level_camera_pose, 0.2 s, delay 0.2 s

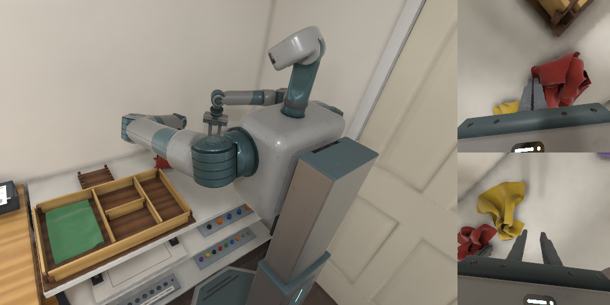R 5 748 1207, 0 100 0, 99 0 -14, 34. L -180 851 1109, 0 100 2, -100 0 3, 2. Base. Camera 855, 7 56 83, 99 -12 0
R501687552500600500599500486034 L455713527500600502400500503002 B500500500

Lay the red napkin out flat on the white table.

L455711525502599512400501509005
